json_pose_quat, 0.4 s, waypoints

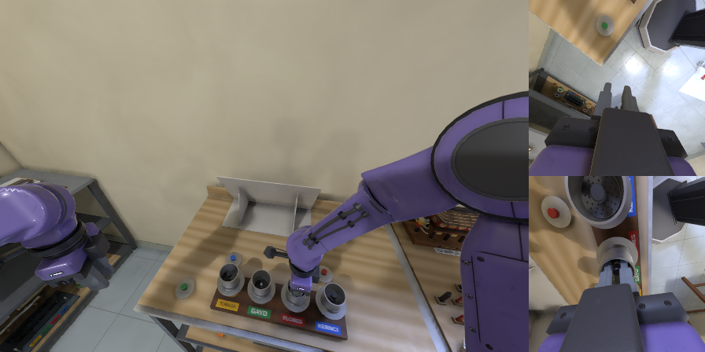R 359 -152 138, 0 0 -100, -93 36 0, 14. L 391 299 303, 0 0 -100, -99 -14 0, 21. Base. Camera 136 -15 713, 80 -14 -58, -18 -98 0
{"right": {"position": [0.359, -0.152, 0.138], "rotation": [0.001, 0.565, -0.825, -0.002], "gripper": 0.014}, "left": {"position": [0.391, 0.299, 0.303], "rotation": [0.002, -0.756, 0.654, -0.001], "gripper": 0.021}, "base": [0.000, 0.000, 0.000]}

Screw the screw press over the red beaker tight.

{"right": {"position": [0.359, -0.152, 0.137], "rotation": [0.001, 0.563, -0.827, 0.001], "gripper": 0.028}, "left": {"position": [0.391, 0.298, 0.303]}}
